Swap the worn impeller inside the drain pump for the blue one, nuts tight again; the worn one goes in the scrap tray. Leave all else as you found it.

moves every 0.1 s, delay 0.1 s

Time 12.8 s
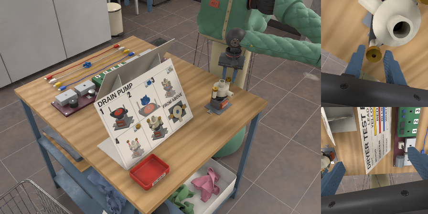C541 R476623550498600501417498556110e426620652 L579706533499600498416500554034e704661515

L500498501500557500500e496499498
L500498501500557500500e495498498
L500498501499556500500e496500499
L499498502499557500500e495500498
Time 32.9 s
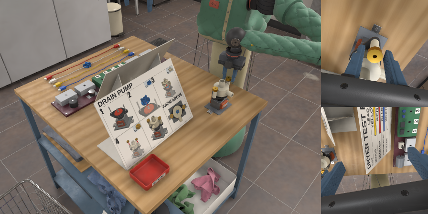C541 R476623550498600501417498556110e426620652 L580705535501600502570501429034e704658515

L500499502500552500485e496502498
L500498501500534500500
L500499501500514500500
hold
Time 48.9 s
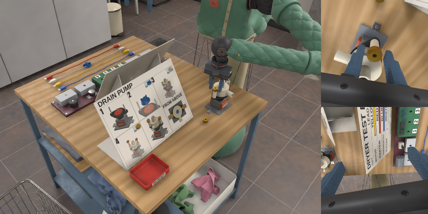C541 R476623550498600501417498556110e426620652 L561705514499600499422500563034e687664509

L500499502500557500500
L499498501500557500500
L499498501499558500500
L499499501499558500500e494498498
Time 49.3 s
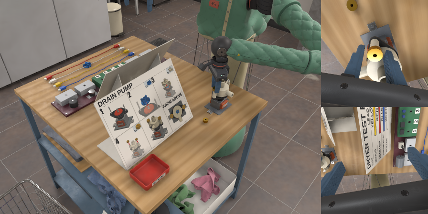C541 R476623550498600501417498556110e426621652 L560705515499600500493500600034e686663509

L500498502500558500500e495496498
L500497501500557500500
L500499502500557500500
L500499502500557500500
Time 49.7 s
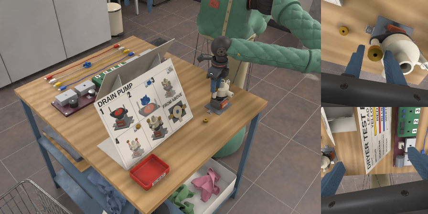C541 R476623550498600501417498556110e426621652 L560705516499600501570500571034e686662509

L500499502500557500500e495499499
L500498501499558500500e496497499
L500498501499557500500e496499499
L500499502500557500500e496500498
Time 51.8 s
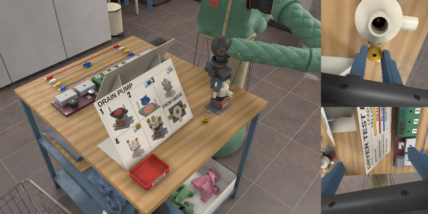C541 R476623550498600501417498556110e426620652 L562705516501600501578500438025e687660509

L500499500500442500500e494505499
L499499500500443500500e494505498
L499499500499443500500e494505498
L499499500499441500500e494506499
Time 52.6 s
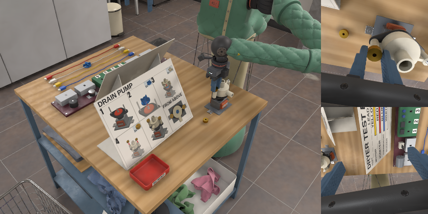C541 R476623550498600501417498556110e426620652 L560705516499600501554500584025e687662509

L499499501500442500500
L499499501500443500500e494504499
L499499501500442500500e494503499
L499499501500442500500e495504499
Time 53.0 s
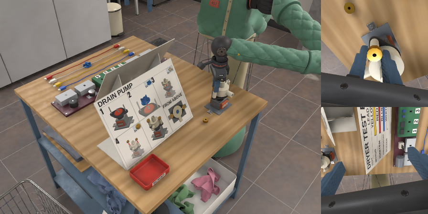C541 R476623550498600501417498556110e426620652 L560705515499600500484500599025e686663509

L499499501500442500500e495506499
L499499501500442500500e495506499
L499499501500443500500e495506499
L499499501500442500500e495506499
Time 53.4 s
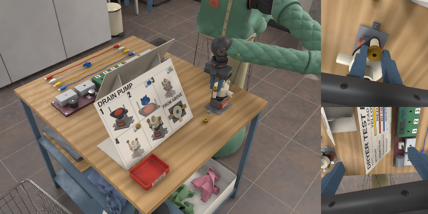C541 R476623550498600501417498556110e426620652 L561704514500600499411500546025e686665509

L499499501500442500500e495506500
L499499501500442500500e495506500
L499498501499443500500e495505499
L499498501499443500500e495506499
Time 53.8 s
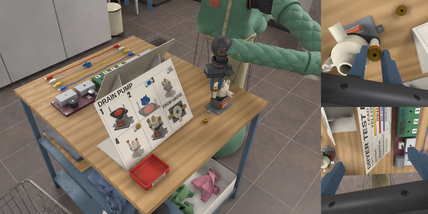C541 R476623550498600501417498556110e426620652 L562704514500600499407500464025e686666509

L499498501500446500514e495506499
L499498501500465500509
L499498501500489500500
L500498501500520500500
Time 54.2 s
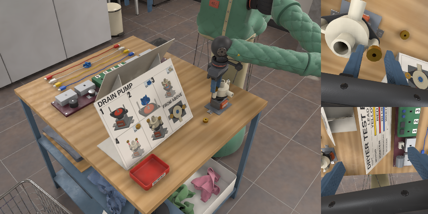C541 R476623550498600501417498556110e426621652 L562704515501600500445500417034e686667509

L500499502500544500500
L500499502500555500500e496498499
L500499502500557500500e496497498
L500498501500557501500e496498499
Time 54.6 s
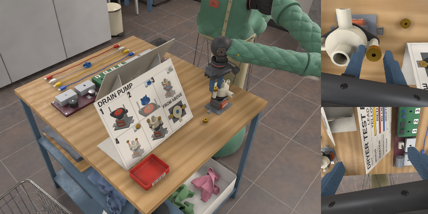C541 R476623550498600501417498556110e426620652 L562705514501600500411501455034e686666509

L500500502500558500500e496502499
L500497501500558500500e495498498
L500500502500557500500e495499498
L500498501500557500500e495499498
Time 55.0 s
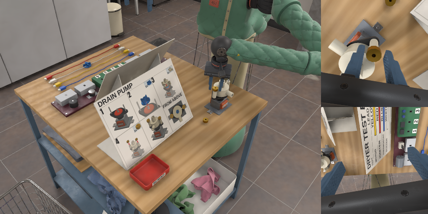C541 R476623550498600501417498556110e426620652 L561705514500600499407500536034e686665509

L500497501499558500500e495499499
L500499502500557500500e495501499
L500499502500557500500e495499498
L500499501500558500500e495499498
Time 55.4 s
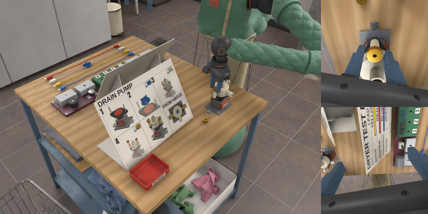C541 R476623550498600501417498556110e426620652 L560705515499600500474500597034e686663509

L500498501500557500500e495500498
L500497501500556500500e495499499
L500499502500556500500e496500499
L500498502500557500500e496500499
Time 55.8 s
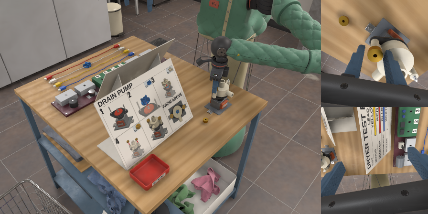C541 R476623550498600501417498556110e426620652 L560705515499600501545500589034e686662509

L500499502499558500500e496500498
L500499501500558500500e496499498
L499499501500557500500e496500498
L499498502500556500500e495501499
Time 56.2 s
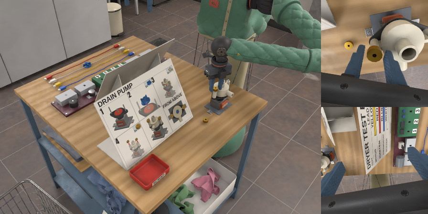C541 R476623550498600501417498556110e426621652 L561705516500600501597500526034e687661509

L499499502500558500500e496502499
L499498502500558500500e496499498
L500500502500557500500e496500498
L500498501500557501500e496500499
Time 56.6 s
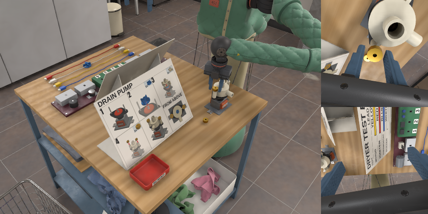C541 R476623550498600501417498556110e426620653 L562705516501600501584500446034e687660508

L499497501500552501485e496500499
L500499502500535500500
L500499502500515500500
hold
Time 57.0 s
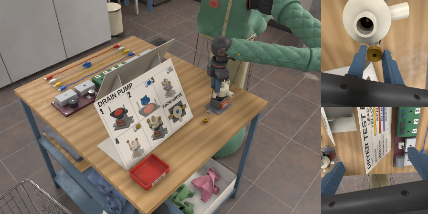C541 R476623550498600501417498556110e426620652 L562705516501600501527500404025e687659508

hold
L500498501500500500492
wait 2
L500498501500477500500
L501498501500454500500
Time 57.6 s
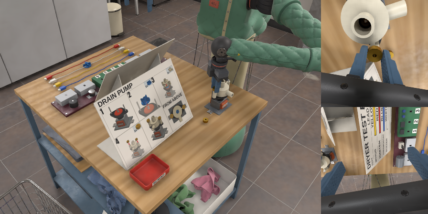C541 R476623550498600501417498556110e426620652 L562705516501600501537500407025e687660509

L501498502500443500500e494503499
L500498502500442500500e494502499
L500498502500442500500e494503499
L500498502500443500500e493505499
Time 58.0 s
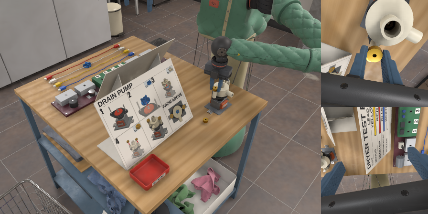C541 R476623550498600501417498556110e426620653 L561705516500600501594500466025e687660509

L500498502500443500500e494505498
L500498502500443500500e494504498
L500498502500444500500
L500498502500442500500
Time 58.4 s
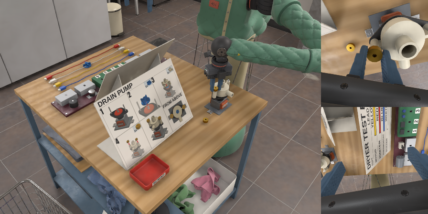C541 R476623550498600501417498556110e426621652 L561705516499600501593500536025e687661509

L500498502500442500500
L499498501500444500500
L499498501500443500500e494503499
L499498502500442500500e494502499
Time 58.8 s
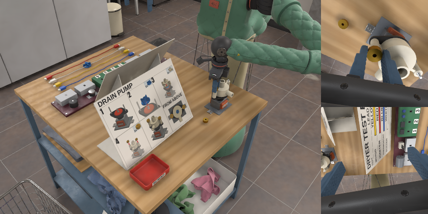C541 R476623550498600501417498556110e426621652 L560705515499600500535500594025e687663509

L499498502500443500500e495504499
L499498501500442500500e495506499
L499498501500443500500e495506499
L499498501500443500500e495505499
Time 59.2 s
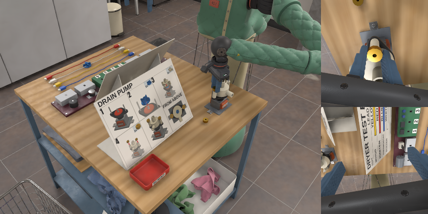C541 R476623550498600501417498556110e426620652 L561705515499600499454500589025e686664509

L499498501500443501500e495505500
L499498500500443501500e496505500
L499498500500443500500e495506499
L499498500500443500500e495506499
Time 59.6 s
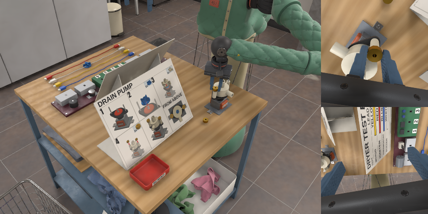C541 R476623550498600501417498556110e426620653 L561705514500600499403500526025e686665509

L499498500499442500500e496506499
L499498500499441500500e496506500
L500498500499443500500e496506500
L500498500499446500514e496504499
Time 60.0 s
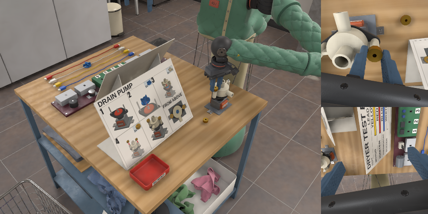C541 R476623550498600501417498556110e426620652 L562705515501600500422500437025e686667509

L500498500499465500509
L500498500499490500500
L500498500500520500500
L500499501500544500500
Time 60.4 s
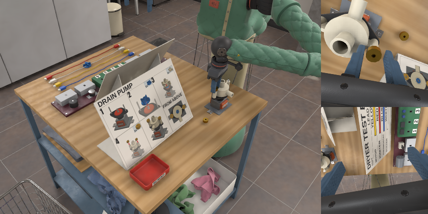C541 R476623550498600501417498556110e426620652 L562705514501600500436500423034e686667509

L500498502500555500500
L500498502500558500500e496497498
L500498502500557500500e496496498
L500498502500557500500e496498499
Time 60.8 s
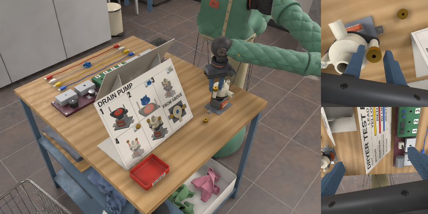C541 R476623550498600501417498556110e426621652 L561705514500600499400500496034e686665509

L500498502500556500500e495499499
L500499501500557500500e495499498
L500499502500557500500e495500498
L499498502500556500500e495500498
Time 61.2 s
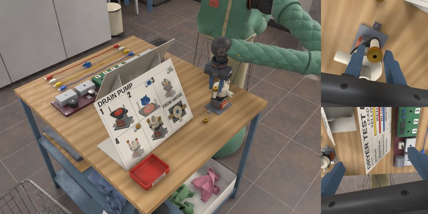C541 R476623550498600501417498556110e426620653 L561705514499600500423500563034e686664509

L499498502499556500500e495499498
L500499502500557500500e495500498
L500498501500558500500e495500499
L499498501500557500500e495499498
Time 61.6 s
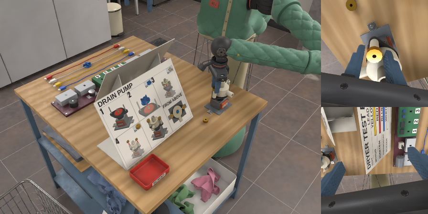C541 R476623550498600501417498556110e426620652 L560705515499600500505500600034e686663509

L500498501500557500500e495499498
L500498501500556500500e496500498
L500497501500557500500e496499499
L500499502500556500500e496500499
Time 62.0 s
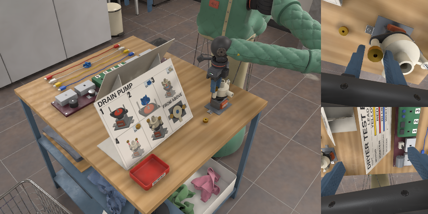C541 R476623550498600501417498556110e426621652 L560705516499600501571500571034e686662508

L500499502500557500500e496500499
L500499502499557500500e496502499
L500498501500557501500e496500499
L500498501500557500500e496499498
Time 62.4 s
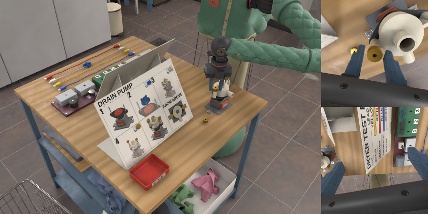C541 R476623550498600501417498556110e426620653 L561705516500600501600500495034e687661509

L499498501500556500500e495499498
L499498502500557500500e495500498
L499498502500558500500e496501499
L500499502500554500485e496501499
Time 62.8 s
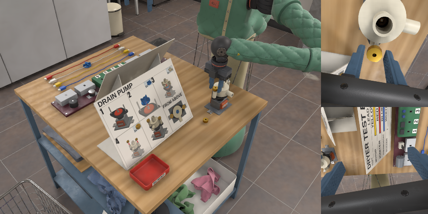C541 R476623550498600501417498556110e426620652 L562705516501600501556500417034e687660508

L499498501500535501500
L500499502500514500500
hold
L500497501
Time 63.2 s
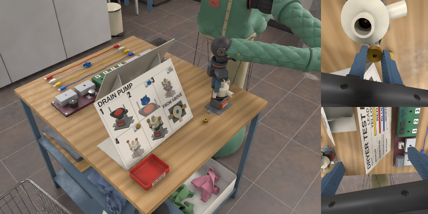C541 R476623550498600501417498556110e426620653 L562705516501600501527500404025e687659509

hold
L500497501499500500492
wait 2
L500497501500477500500
L500497501500453500500
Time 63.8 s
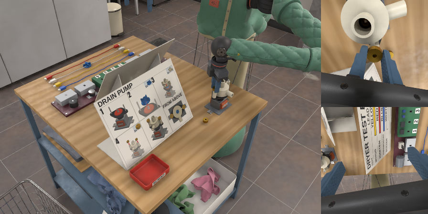C541 R476623550498600501417498556110e426620653 L562705516501600501539500408025e687660509

L500497501499444500500e495503498
L500497501499443500500e495502498
L500497501500443500500e494504499
L500497501500442500500e494504499
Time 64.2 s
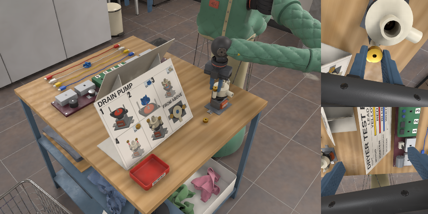C541 R476623550498600501417498556110e426620652 L561705516500600501594500465025e687660509

L500497501500442500500e494504499
L500497501500443500500e493505499
L500497501500443500500e493504499
L500497501500444500500e493505499
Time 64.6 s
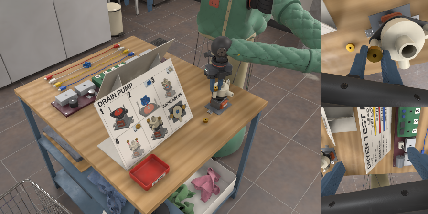C541 R476623550498600501417498556110e426620653 L561705516499600501593500537025e687661509

L499497501500443500500e493504498
L499497501500442500500
L499497501500443500500
L499497501500443500500
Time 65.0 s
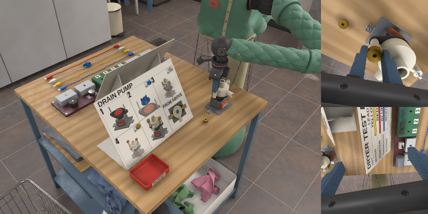C541 R476623550498600501417498556110e426621652 L560705515499600500525500597025e687663509

L499497501500443500500
L499497501500442500500e494503499
L499497500500443500500e494502499
L499497500500442500500e495503499
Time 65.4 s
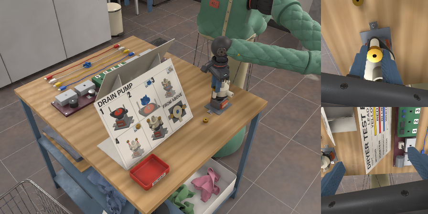C541 R476623550498600501417498556110e426620652 L561705515499600499445500584025e686664509

L499497500500443500500e495505499
L499497500500444500500e496505499
L499497500499442500500e496505499
L499497500499443500500e496505499
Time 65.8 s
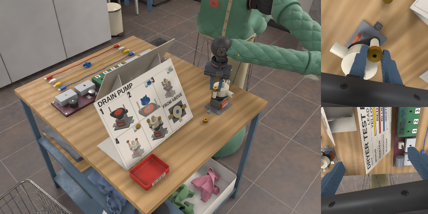C541 R476623550498600501417498556110e426620652 L561705514500600500404500526025e686665509

L500497500499442500500e496505500
L500497500499442500500e496505500
L500497500499442500500e495505499
L500497500499447500514e495505499
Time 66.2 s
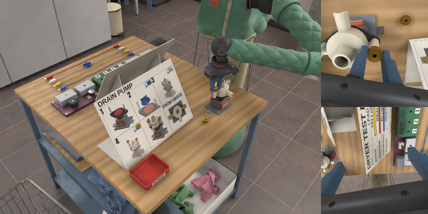C541 R476623550498600501417498556110e426620652 L562705515501600500422500437025e686666509

L500497500499465500509
L500497500499490500500
L500497500500520500500
L500498501500543500500
